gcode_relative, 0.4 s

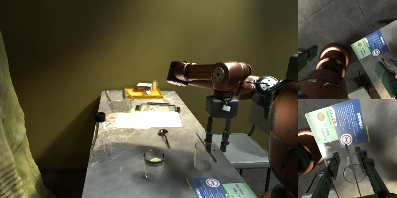R 443 -306 900, 0 0 -100, 71 -70 0, 42. L 505 -75 1072, 0 0 -100, 0 -100 0, 138. Camera 1224 -25 1329, -76 -57 -31, -61 79 4

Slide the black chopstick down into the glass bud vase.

T1 G91 G1 X-0.4 Y-1.0 Z-32.0 A0.1 B0.0 C0.1 S39.8
